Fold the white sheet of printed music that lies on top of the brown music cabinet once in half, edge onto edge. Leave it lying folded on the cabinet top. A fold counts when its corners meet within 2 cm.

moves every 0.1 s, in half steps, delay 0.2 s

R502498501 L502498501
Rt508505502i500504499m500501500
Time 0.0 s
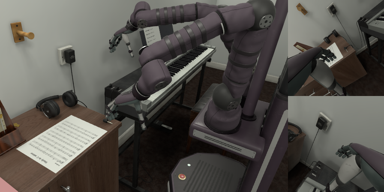C529 R473599551500600500414500551114t515476637i521609641m504609641r487610636l472611618e587540523 L490624431500600500586500448114t515524637i521391641m504391640r487390636l472389618e586523437

Rt538528503i502518494m500509500r500505499l500501500
Rt566565490i503529487m500533495r498518496l497506496
Rt561597466i505540475m500541490r497534489l494513491
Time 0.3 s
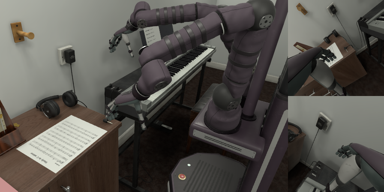C529 R473599551500600500414500551114t517476638i521610640m504610641r487610636l472611618e587540523 L489624431500600500586500448114t515524637i521391641m504391640r487390636l472389618e586523437

Rt517607447i504526482m500545478r496537483l489521483
Rt482579456m500525484r496527484l489521481
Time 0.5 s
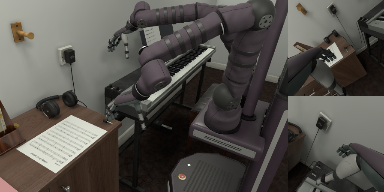C529 R472599551500600500414500551107t556503640i523627635m504623641r487617635l471611618e587540523 L489624431500600500586500448114t515524637i521391641m504391640r487390636l472389618e586523437

Ri501508492m500514489r498514489
Rt487513491m500505495r499508492l497507492
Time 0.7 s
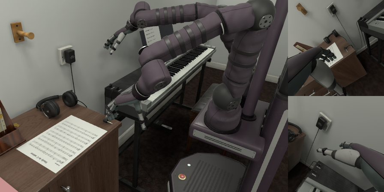C529 R472599551500600500414500551063t591575608i526651618m504654630r484644625l466622611e587541523 L489624431500600500586500448114t515524637i521391641m504391640r487390636l472389618e586523437

Rt491505498m500504496l499505494
Rl500503496 Lt508495502i500496499m500499500
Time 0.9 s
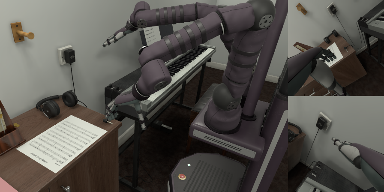C529 R472599551500600500414500551033t570613585i527654615m504666620r482656616l460632602e587541523 L489624431500600500586500448114t515524637i521391641m504391640r487390636l472389618e586523437

Rt496502500r500501499 Lt538472503i502482494m500491500r500495499l500499500
Rl499503497 Lt566435490i503471487m500467495r498482496l497494496
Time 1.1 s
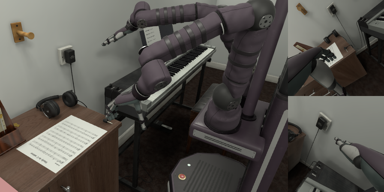C529 R472599551500600500414500551033t565616583i527659610m504669617r482660612l459633600e587540523 L489624431500600500586500448114t515524637i521391641m504391640r487390636l472389618e586523437

Rl499503496 Lt561403466i505460475m500459490r497466489l494487491
Lt517393447i504474482m500454478r496463483l489479483
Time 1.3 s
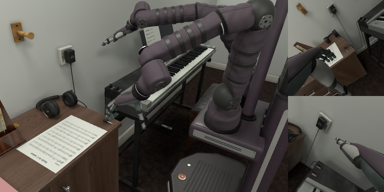C529 R472599551500600500414500551032t562618583i527659610m504670616r482661611l459634600e587540523 L489624431500600500586500448114t520522639i521388640m504390641r487390636l472389618e586523437

Lt482421456m500474484r496473484l489479481
Lt474459476i501492492m500487489r498486489
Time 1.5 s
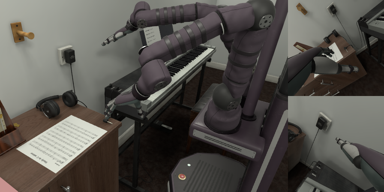C529 R472599551500600500414500551032t561618583i527659610m504670616r482661611l459634599e587540523 L489624431500600500586500449089t583463628i524360627m504359636r486370632l469386616e586523437

Lt487487491m500495494r499492492l497493492
R504498500 Lt492495498l499495494
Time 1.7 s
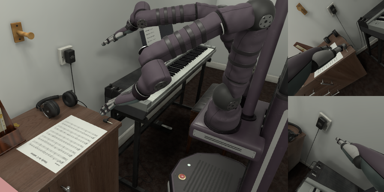C529 R472599551500600500414500551032t561618583i527659610m504670616r482661611l459633600e587540523 L489624431500600500586500449051t586409599i526347617m504338625r484351622l464375608e586523437

R509500486499498502500 L525500503508498497500t495497499l500497496
R514502465501494503500 L560504503520496490500r500499499
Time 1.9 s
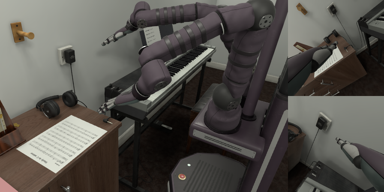C529 R472599551500600500414500551032t561618583i527659610m504670616r482661611l459633600e587540523 L489624431500600500586500449033t566385584i527342612m504332619r482342614l459367601e586523437

R520506443500492504500 L588506505532492484500l499497497
R521508430502490505500 L601504505540490481500l499497496
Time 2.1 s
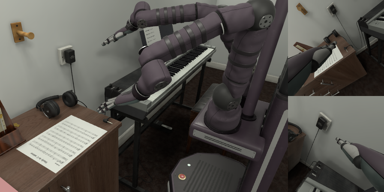C529 R473599551500600500414500551032t561618583i527659610m504670616r482661611l459633600e587540523 L490624431501600501586500449032t563383583i527341610m504330616r482339611l459366599e586523437

R522510429502490505500 L600500508542490480500
R522510429502488505500 L596498511543490478500l500499498
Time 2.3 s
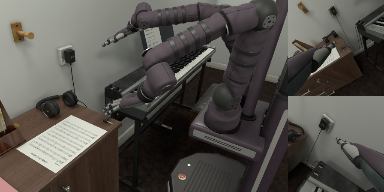C529 R474599547499600500413499549032t561618583i527659610m504670616r482661611l459633600e589539521 L497625432505599509587500450032t561382583i527341610m504330616r482339611l459366600e589523437

R521512430502488505500 L590494511543490478500l500500499
R519512430502488505500 L587492512541490477500
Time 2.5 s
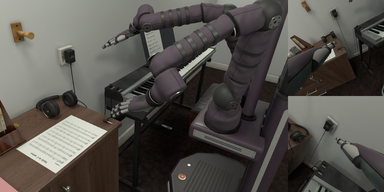C529 R475600541497600501412497547032t561618583i527659610m504670616r482661611l459633600e592539517 L506625433510597521588501453032t561382583i527341610m504330616r482339611l459364597e592524437

R517512429502488505500 L582490509541490477500
R517514429502488505500 L577488509541490477500
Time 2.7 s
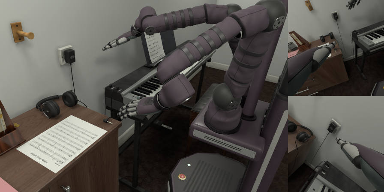C529 R477601535496600501410496544032t561618583i527659610m504670616r482661611l459633600e595538515 L513625435514593533590502456032t561382583i527341610m504330616r482339611l459364596e594524437

R517514429502488505500 L572486507543492478500
R517516429502488505500 L566482509543492478500
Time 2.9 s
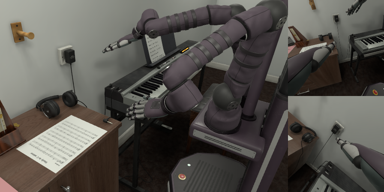C529 R478602529494600502409494540032t561618583i527659610m504670616r482661611l459633600e598538512 L521624436519588544591501459032t561382583i527341610m504330616r482339611l459364596e595524437

R516516428502486505500 L558480507543492478500
R515518430502486505500 L555478505541490477500
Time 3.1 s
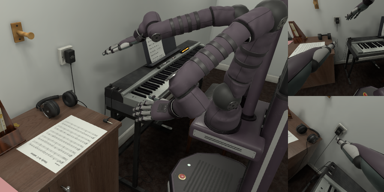C529 R479603524493600502408493538032t561618583i527659610m504670616r482661611l459633600e600538509 L525623437522582552592501461032t561382583i527341610m504330616r482339611l459364596e594524436

R514520432502486505500 L549476503541490477500
R512520431501486507500 L544476500541490477500
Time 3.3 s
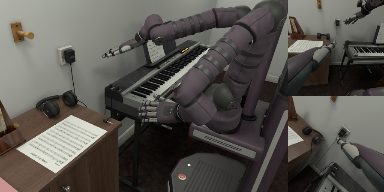C529 R481605517491600503406491534032t561618583i527659610m504670616r482661611l459633600e602538506 L532620439526571565593500463032t561382583i527341610m504330616r482339611l459364596e593524435

R510522430501484507500 L538474500541490479500
R508524431501484507500 L531474499541490479500
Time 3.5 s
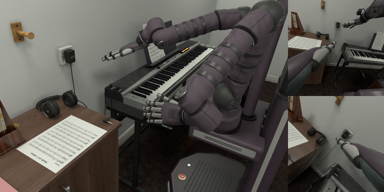C529 R481607511489599503405489530032t561618583i527659610m504670616r482661611l459633600e604539503 L536618440528561574594498466032t561382583i527341610m504330616r482339611l459364596e590524434

R508526431501482507500 L526474497541490479500
R504528434501482507500 L520474494543492478500
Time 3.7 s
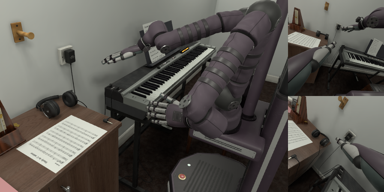C529 R482609505487599503404487525032t561618583i527659610m504670616r482661611l459633600e605539501 L540615440529550581595496469032t561382583i527341610m504330616r482339611l459364596e587525433

R502530433503482508500 L515474491543492478500
R499532436503482508500 L511474490543492478500
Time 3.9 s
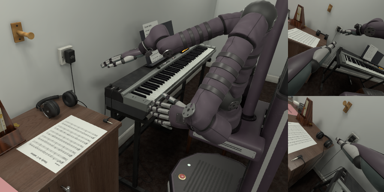C529 R482610500486599503403485522032t561618583i527659610m504670616r482661611l459633600e607540498 L542613440529542586595494470032t561382583i527341610m504330616r482339611l459364596e583525432

R496536437503480508500 L506476487541490477500
R493538439502480510500 L500478485541490477500
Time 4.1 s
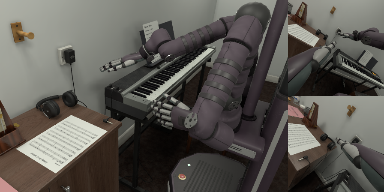C529 R483613493483599502403483515032t561618583i527659610m504670616r482661611l459633600e607542496 L543610439529526592596492472032t561382583i527341610m504330616r482339611l459364596e578527430

R490538449502480510500 L496480485537490482500
R492532461501484507500 L493484486531494486500
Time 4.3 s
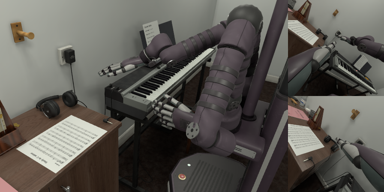C529 R482616488481598503402480510032t561618583i527659610m504670616r482661611l459633600e607544493 L544607439528513595596489474032t561382583i527341610m504330616r482339611l459364596e572528428

R492526470502486505500 L494488489526494488500e464522479
R491524476500488504500 L493490490523496489500e485518475
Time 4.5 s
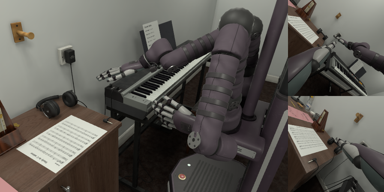C529 R481620483478597502403478504032t561618583i527659610m504670616r482661611l459633600e607546491 L543605437525500597596486475032t561382583i527341610m504330616r482339611l459364596e566531426

R490522478500488504500 L493492490520496490500e501514470
R489522482500490504500 L492494490518496490500e510512469
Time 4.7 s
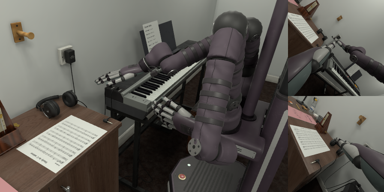C529 R480622480476597502403476499032t561618583i527659610m504670616r482661611l459633600e606547490 L543603436523492597596484476032t561382583i527341610m504330616r482339611l459364596e562532425

R488520483500490504500 L492494490518496490500e514512469
R490522484502490505500 L490494489518496490500e516512470
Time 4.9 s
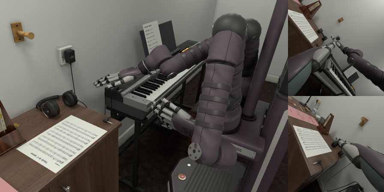C529 R479624478475597501403475496032t561618583i527659610m504670616r482661611l459633600e605548490 L542602435522485596595483476032t561382583i527341610m504330616r482339611l459364596e562534423

R489520486501490507500 L490492489518496490500e518512471
R483528484501486507500 L485492484523494489500e519516463
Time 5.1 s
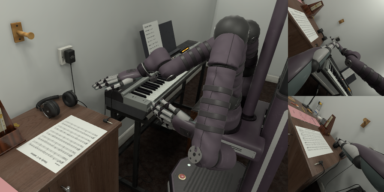C529 R478626476474597501404474493032t561618583i527659610m504670616r482661611l459633600e604549489 L541602434520479596595481476032t561382583i527341610m504330616r482339611l459364596e563535420

R473540481501482507500 L477494478529492485500e520524452
R464548483502478510500 L468496470537490482500e519532445
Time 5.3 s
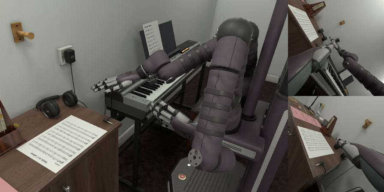C529 R477628475472596500404472490032t561618583i527659610m504670616r482661611l459633600e603551488 L540601433519474595595480476032t561382583i527341610m504330616r482339611l459364596e565536418

R458554487502478510500 L461498465540490481500e515536443
R455554492502478510500 L458502463541490479500e508540444
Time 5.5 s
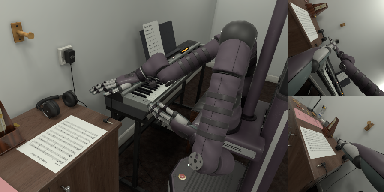C529 R476630474471596500405471487032t561618583i527659610m504670616r482661611l459633600e601552488 L539600432517468593595479476032t561382583i527341610m504330616r482339611l459364596e566537414

R455554497502478510500 L453506463541490479500e502542448
R464540501500484509500 L462508472532492484500
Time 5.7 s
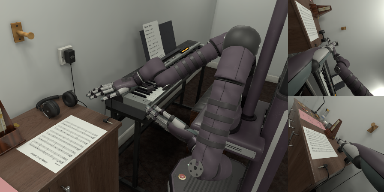C529 R471635472468595499408468479032t561618583i527659610m504670616r482661611l459633600e597555488 L534599428511455589594476476032t561382583i527341610m504330616r482339611l459364596e568540410

R479524502
L494500495
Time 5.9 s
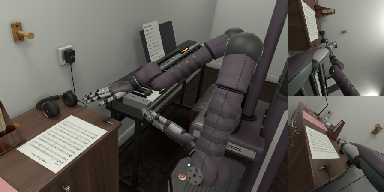C529 R467640471465594497410466473032t561618583i527659610m504670616r482661611l459633600e592558489 L530599424506444583593473475032t561382583i527341610m504330616r482339611l459364596e568543405

hold
R501500503500500500500 L500498500501498498500
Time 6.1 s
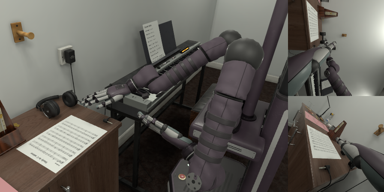C529 R465643471464593496412464470032t561618583i527659610m504670616r482661611l459633600e589560490 L527600422502438578593472475032t561382583i527341610m504330616r482339611l459364596e568546403

hold
hold
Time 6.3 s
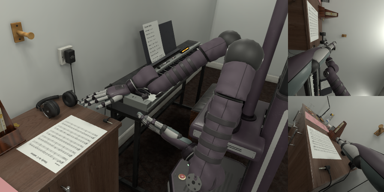C529 R464643471463593496412464469032t561618583i527659610m504670616r482661611l459633600e589560490 L527600422502438578593471475032t561382583i527341610m504330616r482339611l459364596e568546403

R502500501 L504500502
R502510501e500512500 L504510502e501514498
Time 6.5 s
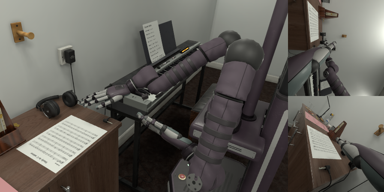C529 R464643471463593496412464469032t561618583i527659610m504670616r482661611l459633600e589560490 L527600422501437578593471475032t561382583i527341610m504330616r482339611l459364596e568546403

R502528501e500530500 L504528502e501532498
R502548501e498548499 L501548503e500550496
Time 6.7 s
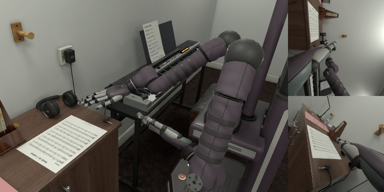C529 R464643471464593496412464469032t561618583i527659610m504670616r482661611l459633600e589560490 L527600422501437578592471476032t561382583i527341610m504330616r482339611l459364596e568546403

R501560503e497560497 L501562503e498562490
R502562501e498562495 L501562503e498564490
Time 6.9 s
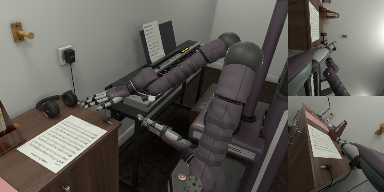C529 R464646471464593496412464469032t561618583i527659610m504670616r482661611l459633600e589562490 L527602422501437578592471476032t561382583i527341610m504330616r482339611l459364596e568547402

R502556501e499558497 L502556501e498560495
R502554501e499556497 L502554501e499556497
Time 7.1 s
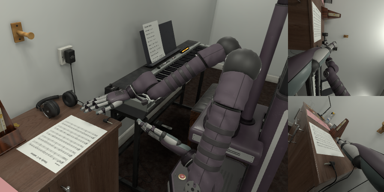C529 R464650471464593496412464469032t561618583i527659610m504670616r482661611l459633600e589567490 L527606422501437578592471476032t561382583i527341610m504330616r482339611l459364596e568552402

R502546501e500552500 L502546501e500552500
R501534503e503542503 L502534501e501540507
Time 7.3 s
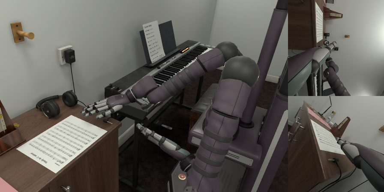C529 R464656471464593496412464469032t561618583i527659610m504670616r482661611l459633600e589572489 L527613422501437578592471475032t561382583i527341610m504330616r482339611l459364596e568557401

hold
hold
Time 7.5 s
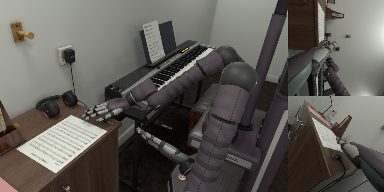C529 R464661471464593496412464469032t561618583i527659610m504670616r482661611l459633600e589576489 L527617422501437578592471476032t561382583i527341610m504330616r482339611l459364596e568562401

R502498501
hold
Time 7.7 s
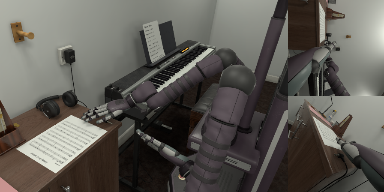C529 R464662471463593496412464469032t561618583i527659610m504670616r482661611l459633600e589579490 L527618422501437578592471476032t561382583i527341610m504330616r482339611l459364596e568564402

hold
R499514502 L476508491514498493500
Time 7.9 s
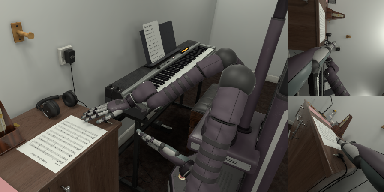C529 R464662471463593496412464469032t561618583i527659610m504670616r482661611l459633600e589579490 L527618422501437578592471476032t561382583i527341610m504330616r482339611l459364596e568564403

R497528501 L450518479526494488500
R497534503 L430528470537492482500
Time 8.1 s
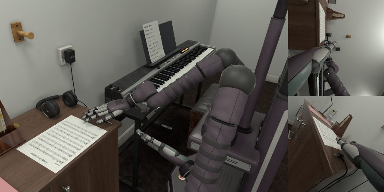C529 R464662471464593496412464469032t561618583i527659610m504670616r482661611l459633600e589579490 L527618422501437578592471476032t561382583i527341610m504330616r482339611l459364596e568564403

R497528501 L424532465541490479500
R499522502500500500500 L425536463541490477500
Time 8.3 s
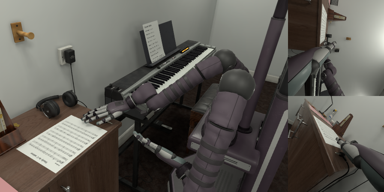C529 R464664471464593496412464469032t561618583i527659610m504670616r482661611l459633600e588580489 L524619420498433574592470475032t561382583i527341610m504330616r482339611l459364596e567567400

R503518499 L424540460541490477500
R513514495 L424546459541490477500
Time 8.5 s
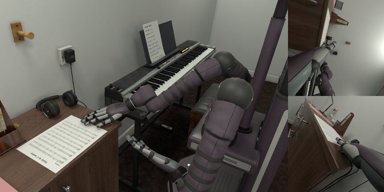C529 R464667471464593496412464469032t561618583i527659610m504670616r482661611l459633600e588582488 L515622416491423563590467473032t561382583i527341610m504330616r482339611l459364596e566572396

R525510489m501499501 L423552458541490477500
R533508482m501498503 L423556456541490477500
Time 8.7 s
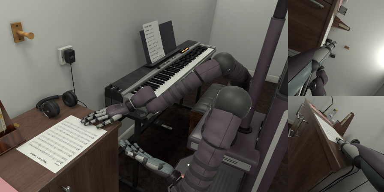C529 R464668471463593496412464469033t561618583i527661608m503672614r482661611l459633600e587583488 L508625412484417553589465471032t561382583i527341610m504330616r482339611l459364596e564577393

R538506480i501497503m502497504 L424560454541490479500e488572464
R539506478i501496504 L425564452541490477500
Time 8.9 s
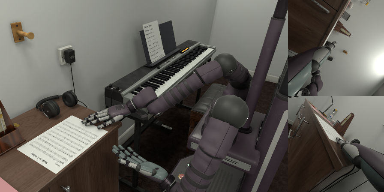C529 R465668470463593496412463470034t561618583i526662607m503673614r482661611l459633600e589584486 L503629408479413545588463470032t561382583i527341610m504330616r482339611l459364596e563582390

R541504479m502496505 L430564457539490478500
R539504478i501495505 L452548471529494485500
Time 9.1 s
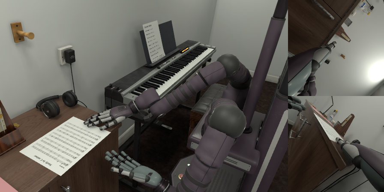C529 R468668469462593495412463470034t561618583i526662607m503673614r482661611l459633600e591584484 L496633404473410534587462468032t561382583i527341610m504330616r482339611l459364596e561588387

R538504480m501496505 L474526486515496491500
R529506485i502495505
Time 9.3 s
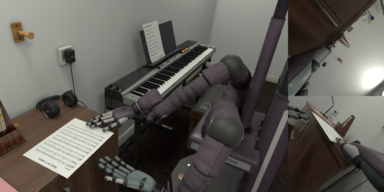C529 R471668466462592495412462470034t561618583i526661608m504673614r482661611l459633600e594583482 L488640398465408520585460465032t561382583i527341610m504330616r482339611l459364596e560594384

Ri502496505
Ri502496505 L502498501
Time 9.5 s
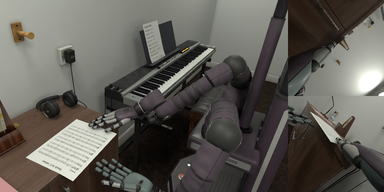C529 R474668465462592495412462470033t561618583i526660608m504672615r482661611l459633600e597583481 L486642397464408516584460464032t561382583i527341610m504330616r482339611l459364596e559598383

Ri502495506
hold
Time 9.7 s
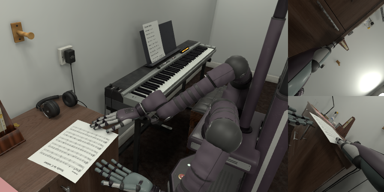C529 R475668464462592495412462470033t561618583i527660608m504672615r482661611l459633600e598583479 L486642397463408516584460464032t561382583i527341610m504330616r482339611l459364596e559598383

Rm501495505
Ri502494506
Ri502494507
